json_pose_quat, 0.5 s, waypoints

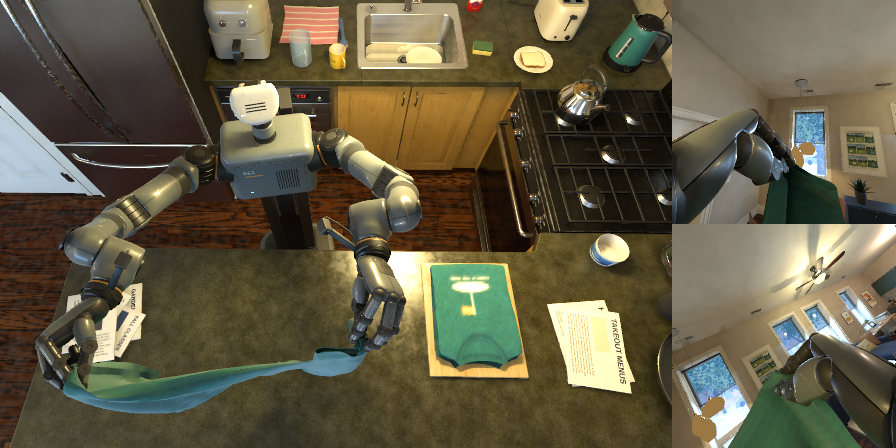R 759 -279 802, 95 29 -9, 30 -86 40, 0, tips 16 41 123, 24 49 125, 6 46 124, -14 43 56. L 755 159 805, 82 -45 -35, -54 -43 -72, 0, tips 9 -42 122, 23 -41 121, 6 -60 125, -13 -50 119. Base. Camera 882 112 1459, -45 5 -89, 14 99 -1
{"right": {"position": [0.759, -0.279, 0.802], "rotation": [0.042, 0.691, 0.257, 0.674], "gripper": 0.000, "thumb": [0.016, 0.041, 0.123], "index": [0.024, 0.049, 0.125], "middle": [0.006, 0.046, 0.124], "ring": [-0.014, 0.043, 0.056]}, "left": {"position": [0.755, 0.159, 0.805], "rotation": [0.105, -0.633, 0.522, -0.561], "gripper": 0.000, "thumb": [0.009, -0.042, 0.122], "index": [0.023, -0.041, 0.121], "middle": [0.006, -0.060, 0.125], "ring": [-0.013, -0.050, 0.119]}, "base": [0.000, 0.000, 0.000]}

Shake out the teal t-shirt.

{"right": {"position": [0.847, -0.234, 0.771], "rotation": [0.077, 0.667, 0.271, 0.689], "thumb": [0.023, 0.080, 0.101], "index": [0.022, 0.028, 0.114], "middle": [0.006, 0.028, 0.112], "ring": [-0.013, 0.042, 0.057]}, "left": {"position": [0.846, 0.223, 0.763], "rotation": [0.168, -0.609, 0.493, -0.598], "thumb": [0.023, -0.077, 0.102], "index": [0.022, -0.025, 0.112], "middle": [0.006, -0.046, 0.119], "ring": [-0.013, -0.048, 0.118]}}
